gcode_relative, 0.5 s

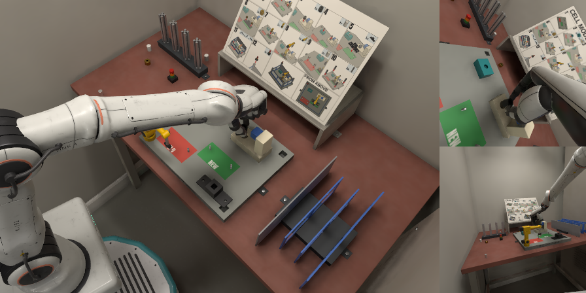R 689 66 92, 18 -19 -96, 74 68 1, 6, tips 21 48 176, 22 86 177, 10 64 89, -14 61 79, -31 59 72. Base. Camera 306 -415 956, 28 45 -85, 85 -52 0

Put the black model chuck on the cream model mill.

G91 G1 X0.7 Y-2.7 Z-11.6 A-0.4 B-1.7 C0.1 S0.0
